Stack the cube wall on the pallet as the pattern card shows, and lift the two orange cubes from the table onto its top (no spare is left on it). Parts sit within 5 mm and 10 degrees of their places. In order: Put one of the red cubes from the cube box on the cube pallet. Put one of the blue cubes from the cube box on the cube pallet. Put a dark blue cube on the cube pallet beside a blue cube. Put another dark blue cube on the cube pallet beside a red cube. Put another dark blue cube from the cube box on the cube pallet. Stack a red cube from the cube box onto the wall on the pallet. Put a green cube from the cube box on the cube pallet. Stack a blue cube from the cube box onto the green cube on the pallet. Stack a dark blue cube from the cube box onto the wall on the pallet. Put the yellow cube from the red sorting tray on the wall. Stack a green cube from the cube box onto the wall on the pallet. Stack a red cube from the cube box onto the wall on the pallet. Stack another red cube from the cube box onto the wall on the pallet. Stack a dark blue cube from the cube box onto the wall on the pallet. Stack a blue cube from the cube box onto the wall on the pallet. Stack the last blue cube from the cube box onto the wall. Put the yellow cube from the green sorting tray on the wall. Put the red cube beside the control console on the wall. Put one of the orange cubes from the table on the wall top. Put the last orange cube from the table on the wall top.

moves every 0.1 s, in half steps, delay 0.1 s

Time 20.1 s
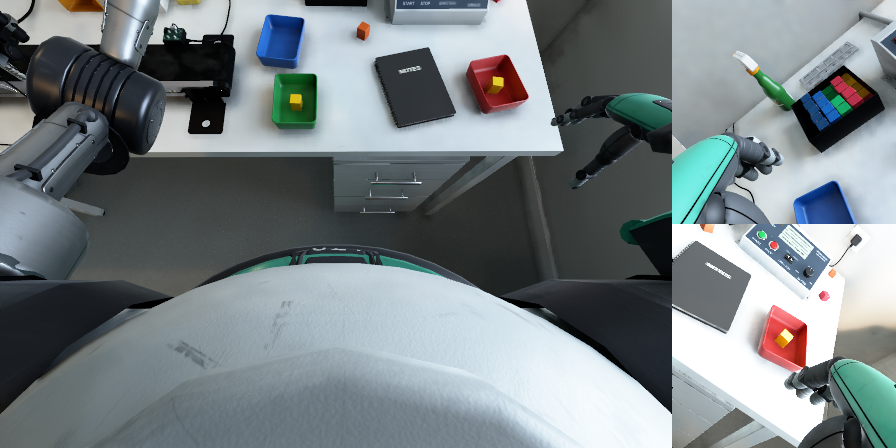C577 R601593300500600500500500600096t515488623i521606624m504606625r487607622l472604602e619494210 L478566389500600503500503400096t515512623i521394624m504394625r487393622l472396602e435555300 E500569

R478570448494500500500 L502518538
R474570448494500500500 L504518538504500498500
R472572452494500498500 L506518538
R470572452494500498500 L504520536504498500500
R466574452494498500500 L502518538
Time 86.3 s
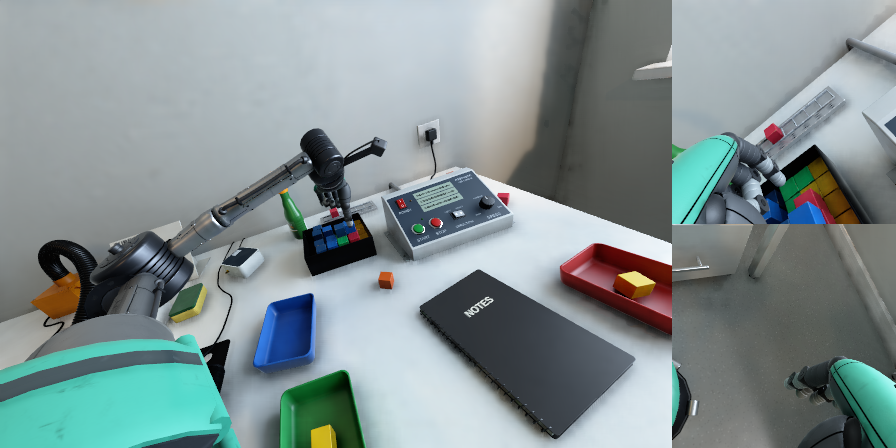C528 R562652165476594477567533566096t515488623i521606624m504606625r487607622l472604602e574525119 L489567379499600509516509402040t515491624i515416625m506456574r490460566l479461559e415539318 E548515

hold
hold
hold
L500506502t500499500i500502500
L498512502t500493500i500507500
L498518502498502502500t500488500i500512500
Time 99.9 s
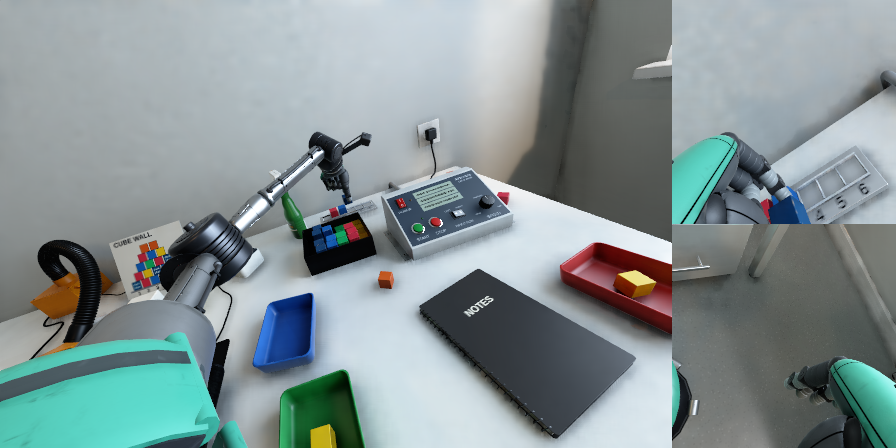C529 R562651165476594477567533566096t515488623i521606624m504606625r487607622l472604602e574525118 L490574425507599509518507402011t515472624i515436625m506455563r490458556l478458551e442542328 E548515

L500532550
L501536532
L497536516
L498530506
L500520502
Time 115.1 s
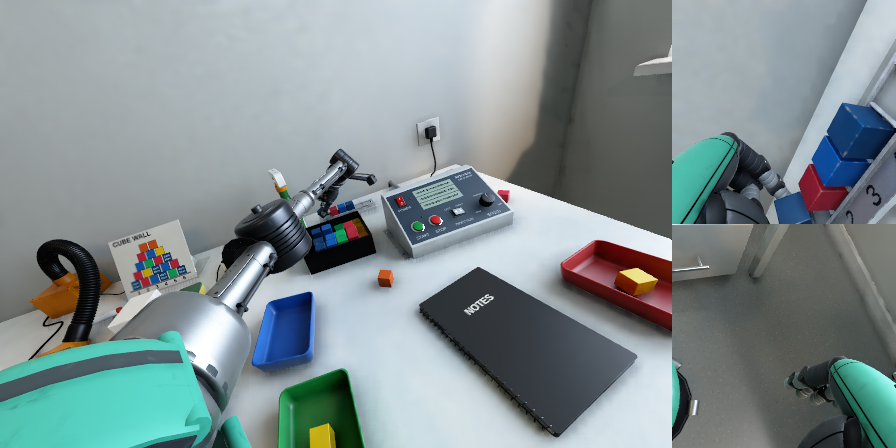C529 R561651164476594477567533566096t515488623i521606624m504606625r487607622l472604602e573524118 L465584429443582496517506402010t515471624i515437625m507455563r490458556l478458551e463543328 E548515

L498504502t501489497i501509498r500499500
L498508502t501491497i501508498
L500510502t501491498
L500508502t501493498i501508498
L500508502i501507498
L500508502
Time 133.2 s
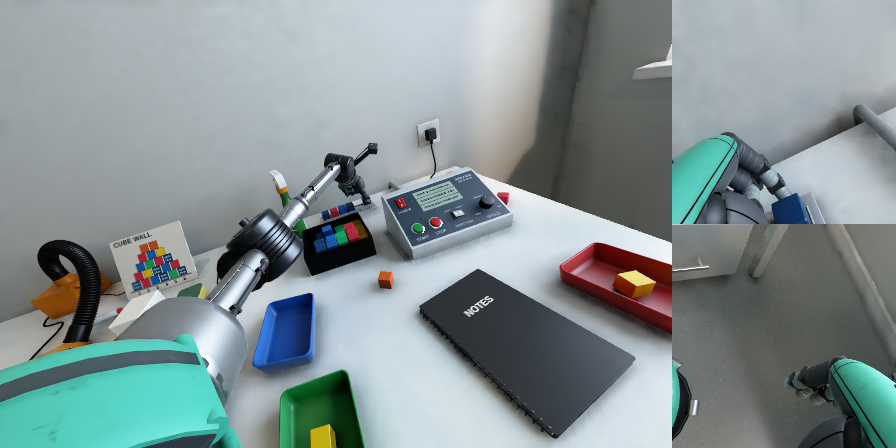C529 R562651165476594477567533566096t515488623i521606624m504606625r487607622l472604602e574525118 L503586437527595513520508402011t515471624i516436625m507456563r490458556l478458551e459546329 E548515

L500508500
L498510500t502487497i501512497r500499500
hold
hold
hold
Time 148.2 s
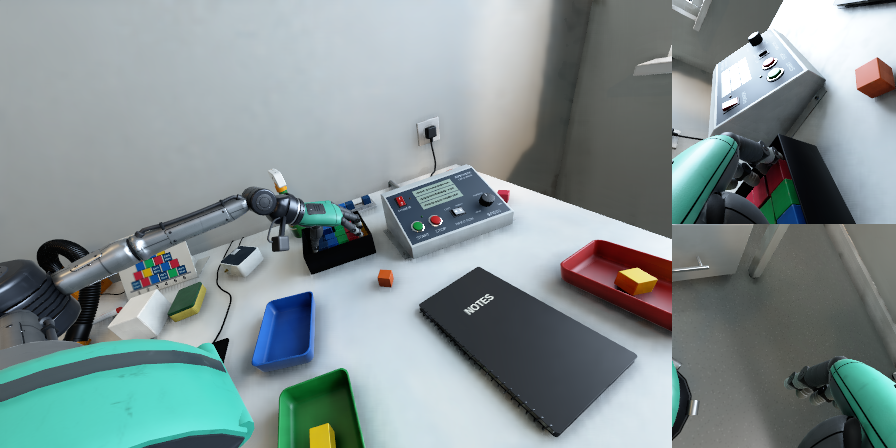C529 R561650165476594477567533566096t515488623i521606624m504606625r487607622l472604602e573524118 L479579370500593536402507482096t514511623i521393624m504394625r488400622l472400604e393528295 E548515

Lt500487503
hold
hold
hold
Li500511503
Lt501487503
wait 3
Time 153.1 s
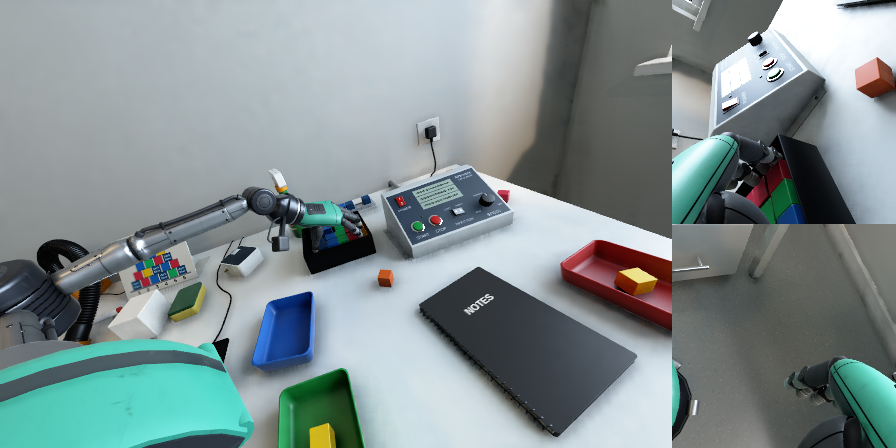C529 R561650165476594477567533566096t515488623i521606624m504606625r487607622l472604602e573524118 L479579370499593536402506482096t515512623i521393624m504394625r488400622l472400604e393528295 E548515

L498498502
L498498502i500518505m500508501
L500496502
hold
L502496500
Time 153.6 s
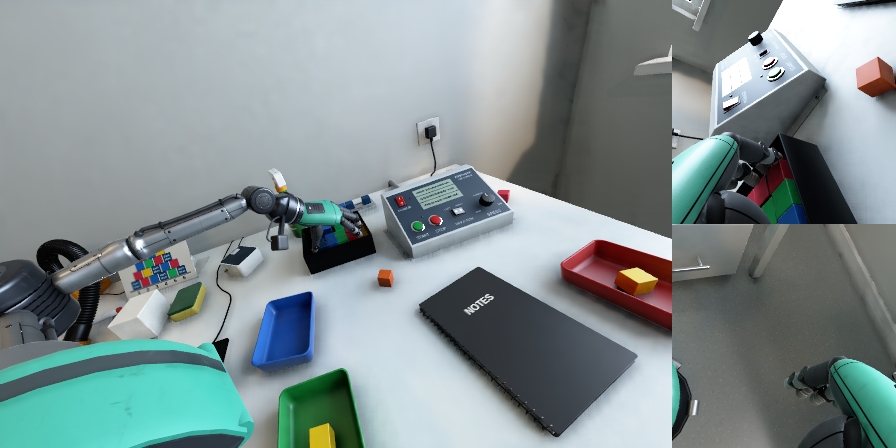C529 R561650164476594477567533566096t515488623i521606624m504606625r487607622l472604602e573524118 L479578370499593536402506482096t514512623i521394624m504394625r488400622l472400604e393528295 E548515

Lt501476505
Lt502476505
Lt502477504i500517504m500506500r500501500l500501501
Lt502482504i500515504m500503500
Lt501486503i500513503m501501500r500501500
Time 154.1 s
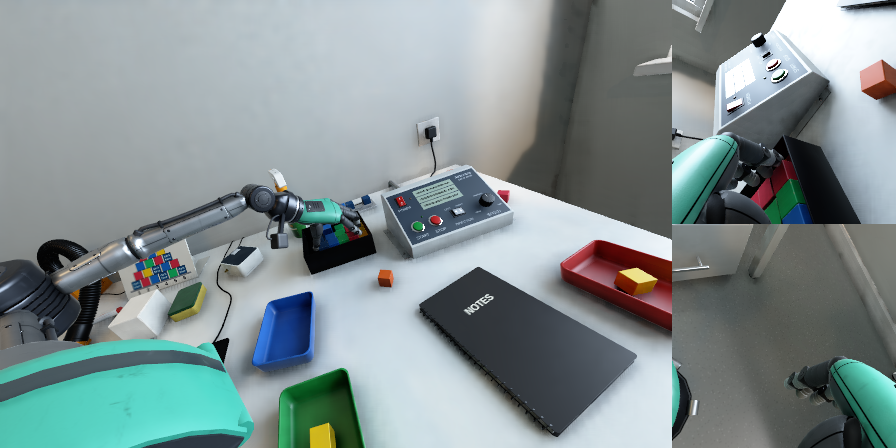C529 R561651165476594477567533566096t515488623i521606624m504606625r487607622l472604602e573524118 L479578370500593536402507482096t515509624i521395624m503399625r488400622l472400605e393528295 E548515

Lt501486503
hold
L498506498t501484503
L498510498
L498512500
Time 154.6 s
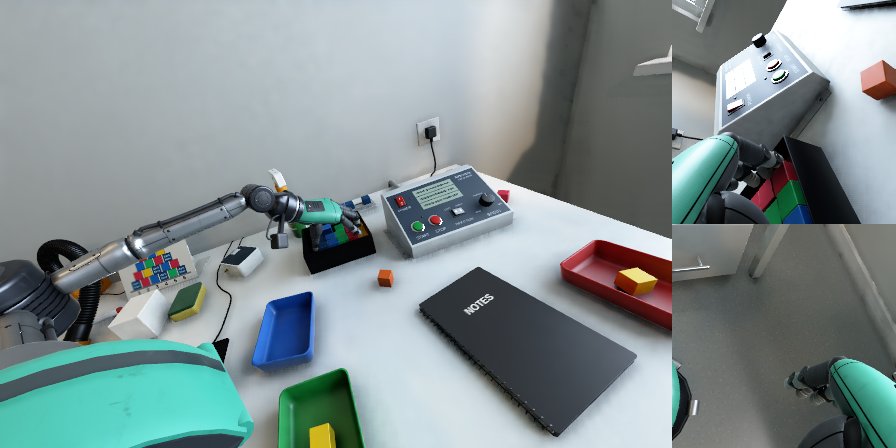C529 R561651165476594477567533566096t515488623i521606624m504606625r487607622l472604602e573524118 L479578370500593536402507482096t515510624i521396625m504399625r488401622l472401605e393528295 E548515

L498514500i500511503
hold
hold
Li500512503
hold
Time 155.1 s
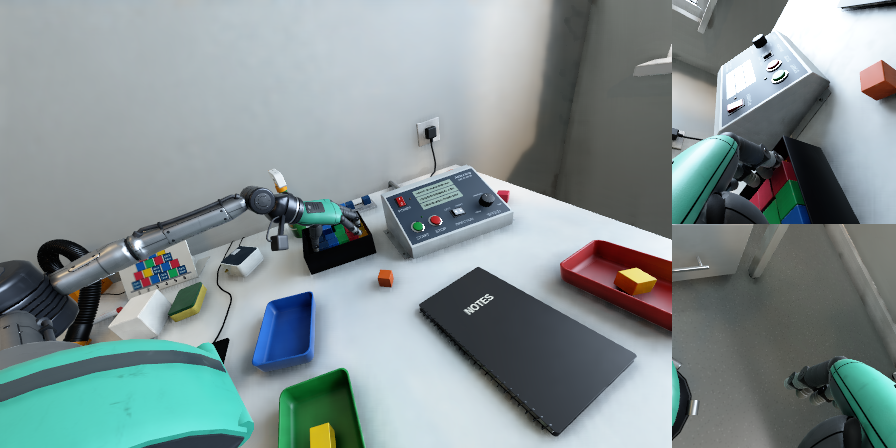C529 R561651165476594477567533566096t515488623i521606624m504606625r487607622l472604602e573524119 L479578370501593537402508482096t515510624i520395624m503399625r488401622l472401605e393528295 E548515

Lt501486503i501511503
Lt500493502i500505502
Lt500501500i500499500m500499500
Lr500499500l500499500
Lt500501500i500499499m500498500r500498500l500498499
Lt501501500i500499500m501497501r500497500
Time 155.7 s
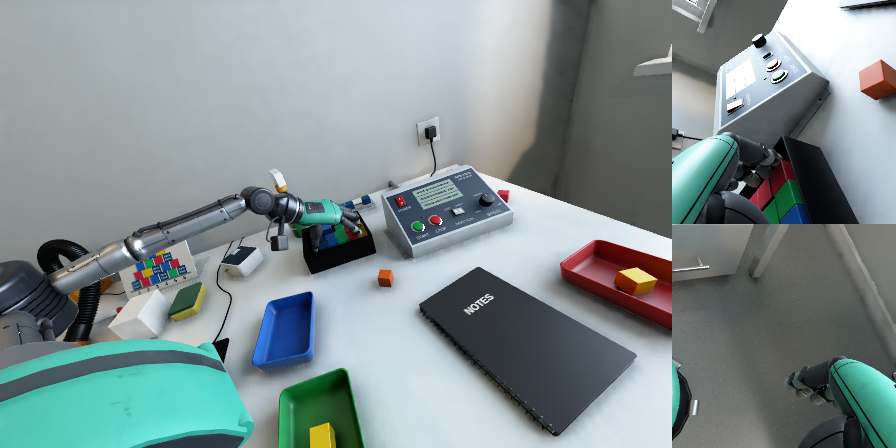C529 R561651165476594477567533566096t515488623i521606624m504606625r487607622l472604602e573524118 L479578370501593537402508482096t514512623i520393624m502398625r488401622l472401605e393528295 E548515

Lt501502500i500497499m501496501r500496500l500496498
Lt501508496i501491495m501490497r500488497l500492495
Lt501511493i502487492m501488494r500487495l501492495
Lt501510493i502490491m501490494
Lt500503498i501494495m501496498
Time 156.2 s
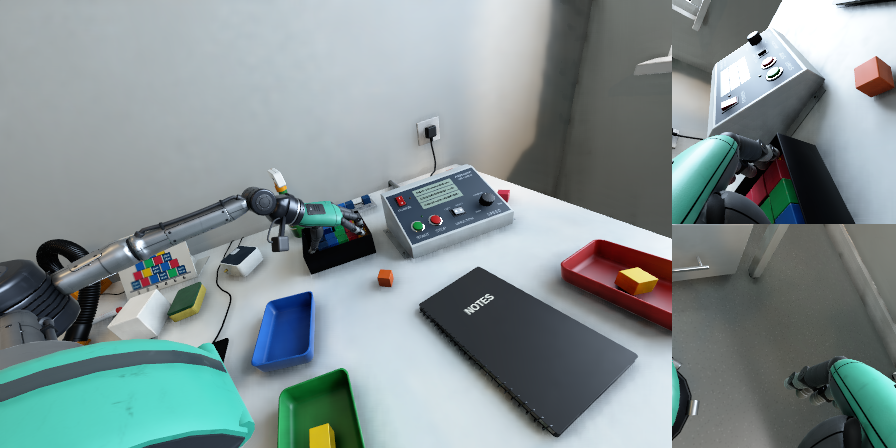C529 R561650164476594477567533566096t515488623i521606624m504606625r487607622l472604602e573524118 L479579369499593536402506482096t515524617i521382619m504384620r488386617l473393600e393528295 E548515

Lt500499501i500502500m500501500r500498499l499496497
Li500504503l499496497
Lt500498500
Lm500501500
hold
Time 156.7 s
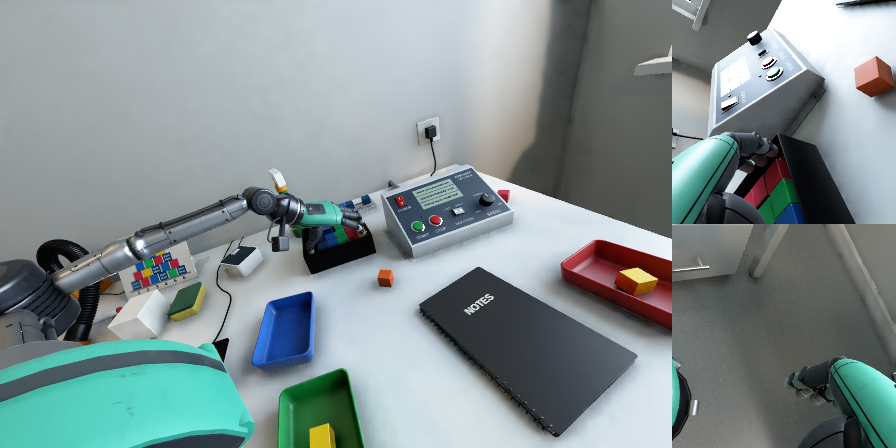C529 R561650164476594477567533566096t515488623i521606624m504606625r487607622l472604602e573524118 L479579369499593536402506482096t515521618i521385619m504385620r488385617l472389598e393528295 E548515

hold
L500500500496500500500
L500500500492500500500
L500500502484500501500
L500500502478500501500
L502500502474500499500
L502498502474502499500
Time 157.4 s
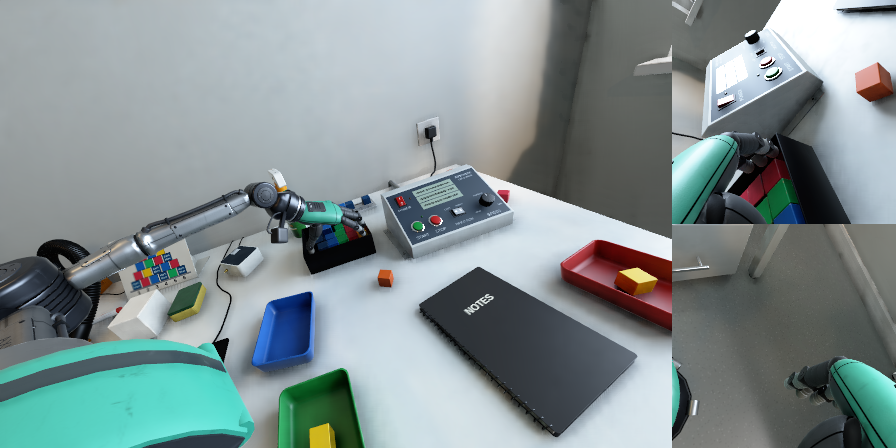C529 R561650164476594477567533566096t515488623i521606624m504606625r487607622l472604602e573524118 L479580369498596527402503481096t515521618i521385619m504385620r488385617l472389598e394529298 E548515

L500500502476502499500
L500502502478500499500
L500502500482500499500
L500502500486500499500
L498500500492500500500
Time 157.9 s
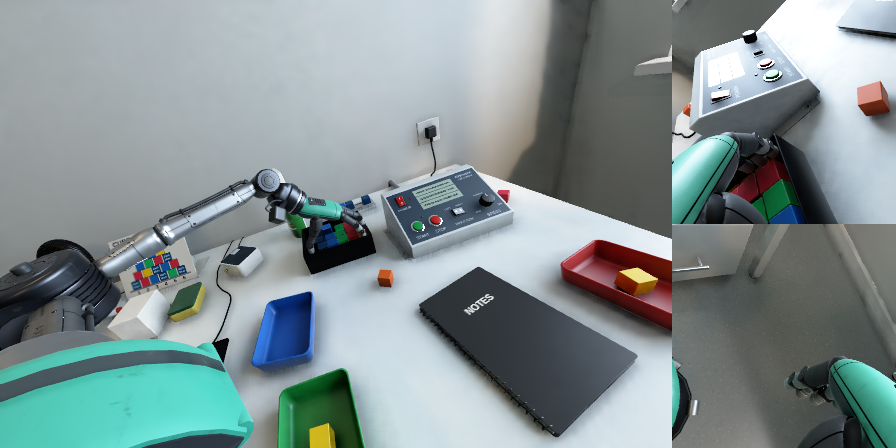C529 R561650164476594477567533566096t515488623i521606624m504606625r487607622l472604602e573524118 L479580369499600506402500482096t515521618i521385619m504385620r488385617l472389598e399532304 E548515

hold
L500500500
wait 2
L502500502t500497502i500505503m500503502r500503502l500508505
L504500504t500492504i500510505m500509505r500509505l500509506
Lt500489506i500514506m500512505r500512505l500508505
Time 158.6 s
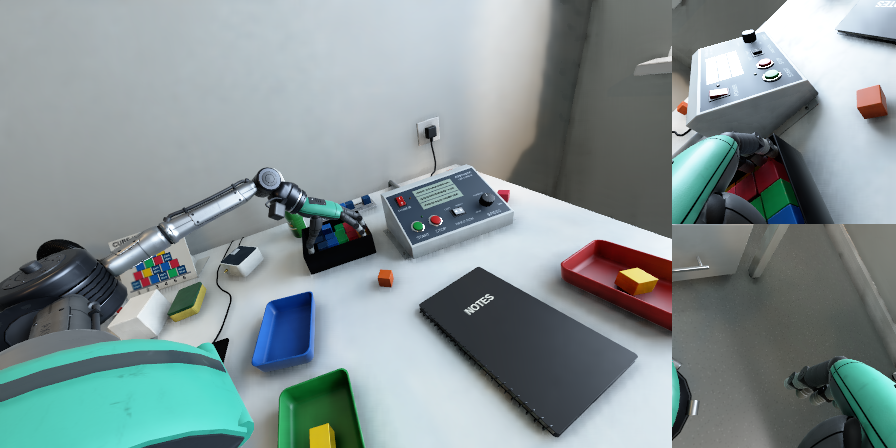C529 R561650164476594477567533566096t515488623i521606624m504606625r487607622l472604602e573524118 L479580369499600503402499482096t515520619i521387621m504386621r488386617l473394601e399533304 E548515

L500500504t500488505i500507503m500511503r500511503
Lt500498501i500499500m500504501r500504501
Li500499500r500504500l499500500
Lt499493502i500504501m500501500
Lt500485504i500510503m500504501
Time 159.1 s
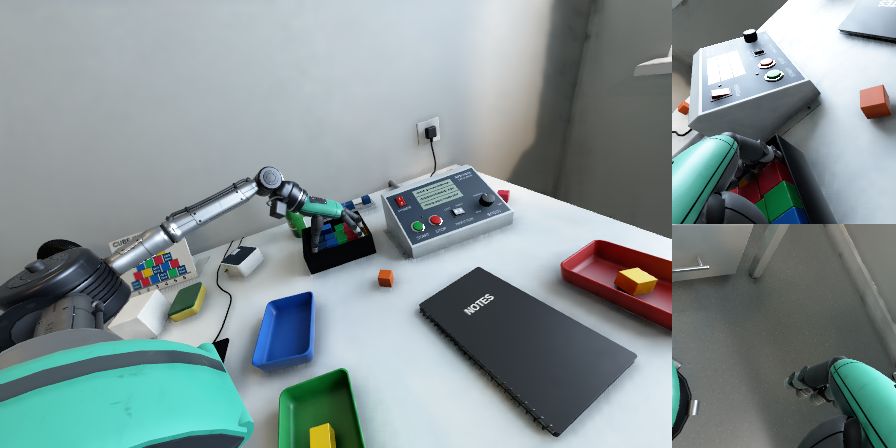C529 R561650165476594477567533566096t515488623i521606624m504606625r487607622l472604602e573524118 L479580370499600503402499482096t515515622i521391623m504396625r488398622l472401605e400533305 E548515

Lt500478505i499513504m500506501
Lt500478504m500507501l500498499
Lt500479504
hold
L502500500t500481504i500513504
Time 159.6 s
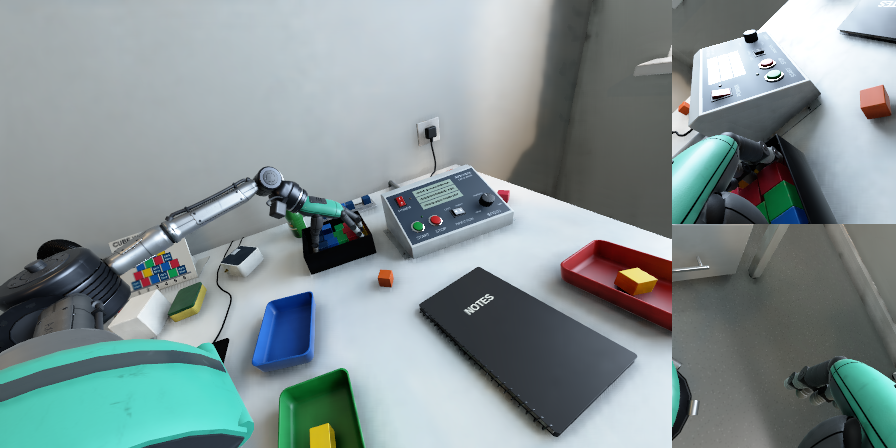C529 R561651165476594477567533566096t515488623i521606624m504606625r487607622l472604602e573524118 L479580370499600503402500482096t515512623i521393624m504396625r488400621l472401605e400533305 E548515

L502498502
L502496502
L500494502
Li499512503
hold
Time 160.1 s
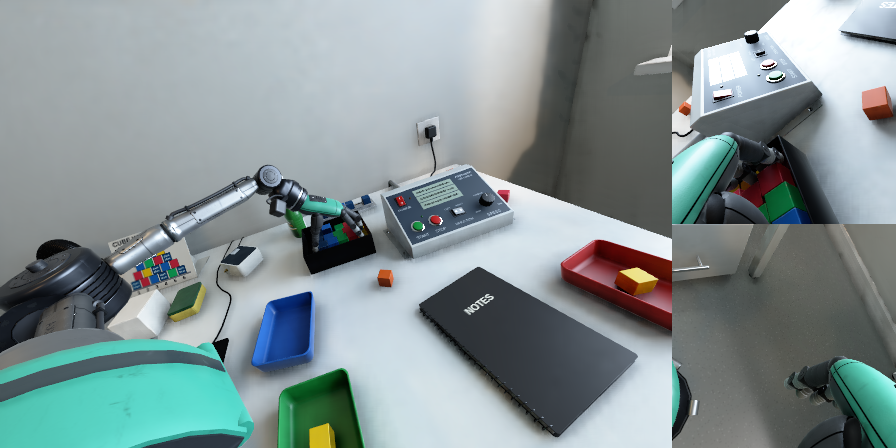C529 R561650164476594477567533566096t515488623i521606624m504606625r487607622l472604602e573524118 L480579370499600503402500482096t515513623i521394624m504397626r488400621l472400605e400533305 E548515

Lt501476505i499515504m500509500r500504500l500502501
hold
hold
Li500512503
hold
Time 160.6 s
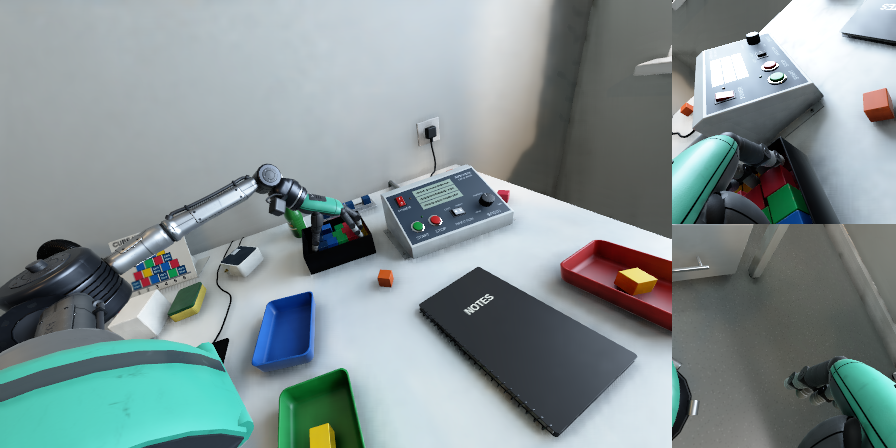C529 R561651165476594477567533566096t515488623i521606624m504606625r487607622l472604602e573524118 L480579370499600504402500482096t515512623i521397625m504399625r488403621l472403606e400533305 E548515

hold
hold
Li499511503
hold
hold
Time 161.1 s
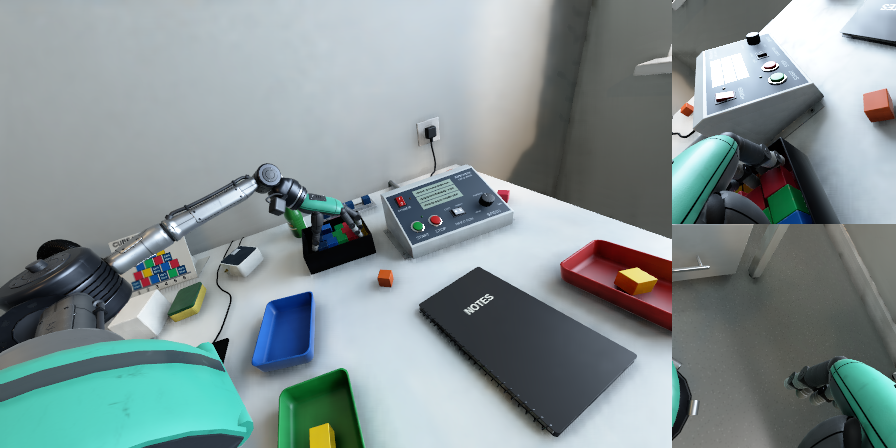C529 R561651165476594477567533566096t515488623i521606624m504606625r487607622l472604602e573524118 L480578370499600503402500482096t515513623i521396625m504398625r488403621l472403606e400533305 E548515

hold
hold
hold
hold
hold
Li500511503
hold
hold
hold
hold
hold
Lt500476505
hold
hold
Lt500476505
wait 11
Lm501508501
hold
Li499511503
hold
hold
hold
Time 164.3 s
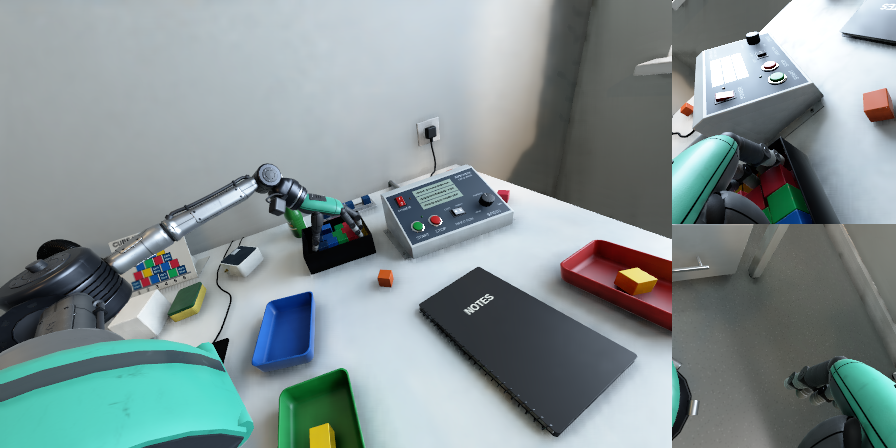C529 R561650165476594477567533566096t515488623i521606624m504606625r487607622l472604602e573524118 L480578370499600504402500482096t515513623i521396625m504398626r488403621l472403606e400533305 E548515

hold
hold
hold
Lm500509501
hold
hold
hold
Li500511503
hold
hold
hold
Lt501476505
hold
hold
hold
hold
hold
hold
hold
hold
hold
hold
hold
Li499510503
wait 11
Lt501477505
hold
hold
hold
hold
Lt500477505i500510503
hold
hold
hold
hold
hold
hold
hold
hold
L498502498t501477505
L498498498
L498492498
L500486498
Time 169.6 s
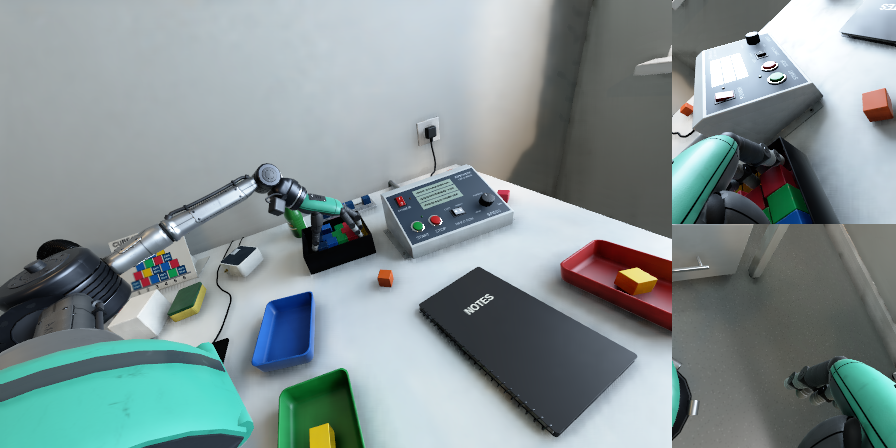C529 R561650164476594477567533566096t515488623i521606624m504606625r487607622l472604602e573524118 L479578370499600503402499482096t515513623i521396625m504398626r488403621l472403606e400533305 E548515

L500480498
L500482498t500479504m500509500
L500486500498500500500t500483502i500508501r500501500l500501500
L500486502i500505501r500502500
L498486504t500517497i500494498m500493500r500495500l500496498
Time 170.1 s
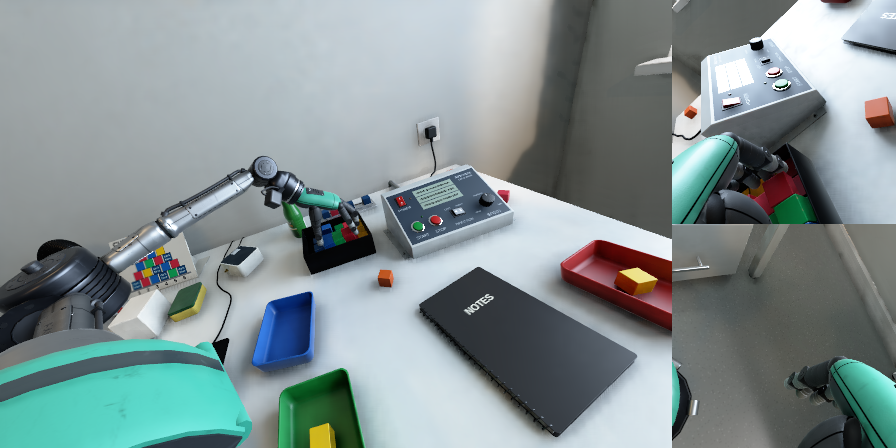C529 R561650164476594477567533566096t515488623i521606624m504606625r487607622l472604602e573524118 L480574369499600503402499482068t515490627i521407628m504406626r488404621l473404607e400533305 E548515

L498488506t500519497m500492500
L497494512t500516497m500494499
L497498518
L495500520
L493500520
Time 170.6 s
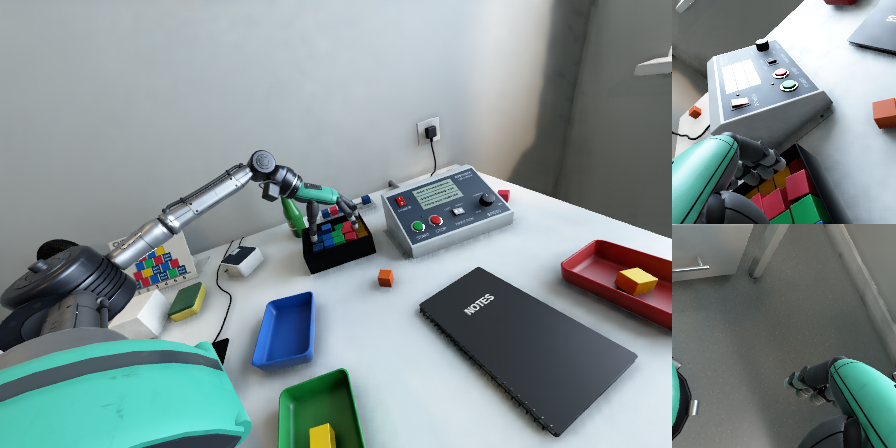C529 R561650164476594477567533566096t515488623i521606624m504606625r487607622l472604602e573524118 L479572372499600503402499482092t515507624i521399625m504400625r488399621l472400605e401533307 E548515

L495502518
L497502516
L499502514
L498500510
hold
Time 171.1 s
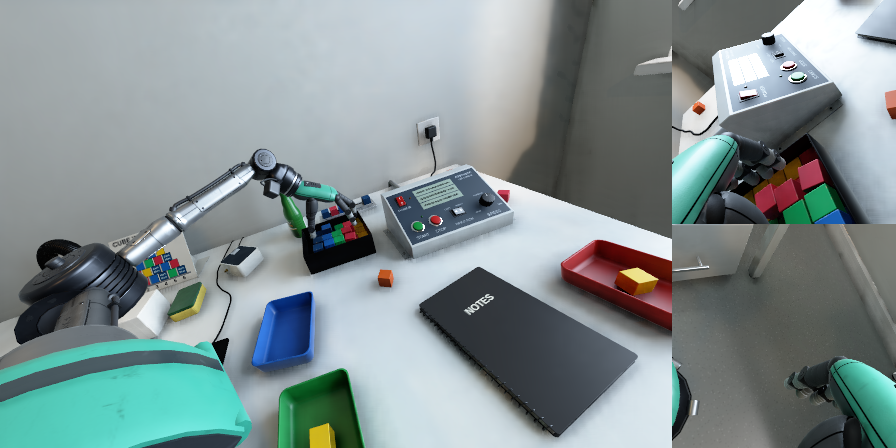C529 R561650164476594477567533566096t515488623i521606624m504606625r487607622l472604602e573524118 L478572376499600503402499482092t515507624i521399625m504400625r488399621l472400605e403534309 E548515

hold
hold
L500502492t500505499i500495499m500494500r500495500l499496498
L501504482t500510496i500490496m500489498r500489497l499491494
L501506472t500514494i500488494m500486496r500487495l500492495
L499506468i500490495m500491496
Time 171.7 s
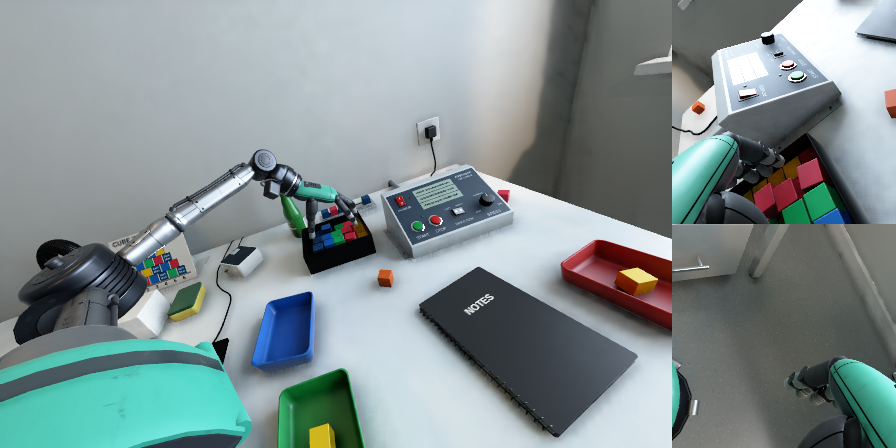C529 R561650164476594477567533566096t515488623i521606624m504606625r487607622l472604602e573524118 L478573375499600503402499482096t515511623i521394624m504394625r488394621l472397603e402534308 E548515

L499510472t500505497i500491495m500495497l500496497
L501512478l500496497
L501518486
L500522494
L500522498l499496497
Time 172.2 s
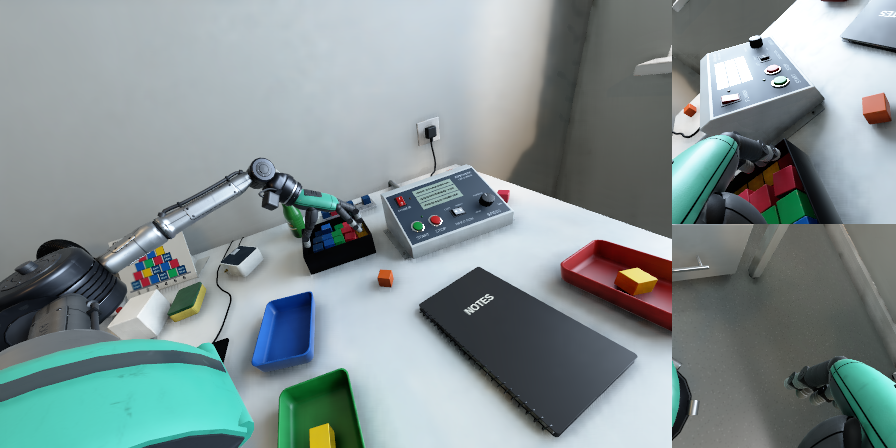C529 R561650164476594477567533566096t515488623i521606624m504606625r487607622l472604602e573524118 L478576369499600503402499482096t515520618i521388621m504385620r488385617l473392600e399532304 E548515

L500518500
L500512500
L500508498l499496497
L500504498
hold
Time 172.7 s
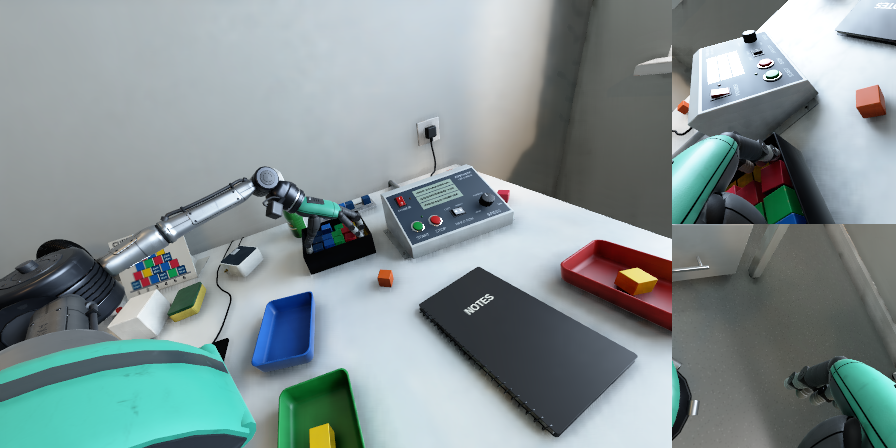C529 R561650164476594477567533566096t515488623i521606624m504606625r487607622l472604602e573524118 L478580369499600503402499482096t515520618i521387621m504385620r488385617l472390598e399532304 E548515

Ll500499499
hold
hold
L500498502t500495503i500511504m500506503r500505503l500509506
L500498504t500489505m500511505r500510505
Lt500488505m500512504r500511505
